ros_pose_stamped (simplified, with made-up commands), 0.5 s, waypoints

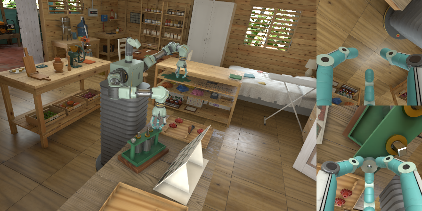R 510 -413 181, 1 0 -100, -99 13 -1, 22, tips 0 -19 147, 16 11 146, -16 9 146. L 409 277 329, 0 0 -100, -39 -92 1, 46, tips 0 31 146, 27 -15 147, -27 -15 147. Base. Camera 930 -1540 910, -32 84 -43, 91 40 10
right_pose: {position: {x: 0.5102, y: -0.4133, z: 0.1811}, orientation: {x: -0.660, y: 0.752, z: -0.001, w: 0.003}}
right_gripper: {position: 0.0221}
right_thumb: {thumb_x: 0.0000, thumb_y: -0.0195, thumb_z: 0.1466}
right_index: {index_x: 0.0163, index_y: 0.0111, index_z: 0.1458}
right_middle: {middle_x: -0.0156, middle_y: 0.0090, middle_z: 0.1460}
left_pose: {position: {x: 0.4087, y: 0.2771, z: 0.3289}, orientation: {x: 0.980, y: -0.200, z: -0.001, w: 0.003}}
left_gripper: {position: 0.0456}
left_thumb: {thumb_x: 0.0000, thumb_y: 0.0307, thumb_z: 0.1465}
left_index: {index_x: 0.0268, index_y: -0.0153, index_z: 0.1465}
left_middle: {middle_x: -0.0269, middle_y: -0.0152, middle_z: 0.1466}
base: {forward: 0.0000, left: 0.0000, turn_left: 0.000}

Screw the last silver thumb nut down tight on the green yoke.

right_pose: {position: {x: 0.5099, y: -0.4152, z: 0.1817}, orientation: {x: -0.076, y: 0.997, z: 0.001, w: 0.001}}
right_gripper: {position: 0.0077}
right_thumb: {thumb_x: 0.0000, thumb_y: -0.0009, thumb_z: 0.1377}
right_index: {index_x: -0.0031, index_y: -0.0008, index_z: 0.1342}
right_middle: {middle_x: 0.0042, middle_y: -0.0038, middle_z: 0.1339}
left_pose: {position: {x: 0.4089, y: 0.2766, z: 0.3290}, orientation: {x: 0.980, y: -0.200, z: -0.001, w: 0.002}}
left_gripper: {position: 0.0459}
left_thumb: {thumb_x: 0.0000, thumb_y: 0.0308, thumb_z: 0.1464}
left_index: {index_x: 0.0273, index_y: -0.0159, index_z: 0.1465}
left_middle: {middle_x: -0.0273, middle_y: -0.0152, middle_z: 0.1466}
